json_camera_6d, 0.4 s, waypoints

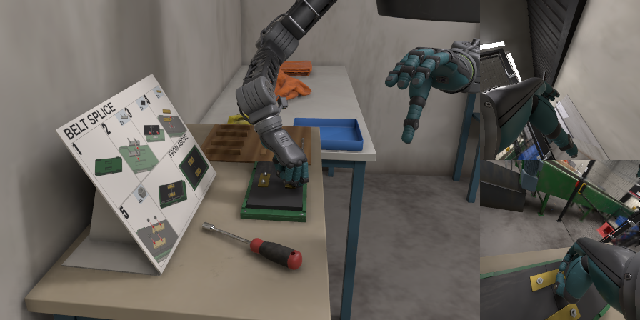R 118 60 1018, 3 88 48, 61 36 -71, 0, tips 17 35 106, 19 56 108, 6 43 66, -10 41 58. L 228 -71 609, -53 78 -33, 40 58 71, 96, tips 15 12 123, 21 -106 124, 4 -106 125, -13 -107 122. Base. Camera 479, -2 -92 -39
{"right": {"position": [0.118, 0.060, 1.018], "rotation": [0.793, -0.313, 0.522, 0.608, 0.364, -0.705], "gripper": 0.000, "thumb": [0.017, 0.035, 0.106], "index": [0.019, 0.056, 0.108], "middle": [0.006, 0.043, 0.066], "ring": [-0.010, 0.041, 0.058]}, "left": {"position": [0.228, -0.071, 0.609], "rotation": [-0.744, -0.243, 0.622, 0.403, 0.580, 0.708], "gripper": 0.096, "thumb": [0.015, 0.012, 0.123], "index": [0.021, -0.106, 0.124], "middle": [0.004, -0.106, 0.125], "ring": [-0.013, -0.107, 0.122]}, "base": [0.000, 0.000, 0.000]}

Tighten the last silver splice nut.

{"right": {"position": [0.117, 0.060, 1.019], "rotation": [0.985, 0.047, -0.165, -0.167, 0.471, -0.866], "gripper": 0.000, "thumb": [0.019, 0.043, 0.102], "index": [0.020, 0.048, 0.104], "middle": [0.006, 0.044, 0.063], "ring": [-0.010, 0.043, 0.056]}, "left": {"position": [0.227, -0.071, 0.609], "rotation": [-0.745, -0.242, 0.621, 0.402, 0.580, 0.708], "gripper": 0.096, "thumb": [0.015, 0.012, 0.123], "index": [0.021, -0.106, 0.124], "middle": [0.004, -0.106, 0.125], "ring": [-0.013, -0.107, 0.122]}, "base": [0.000, 0.000, 0.000]}
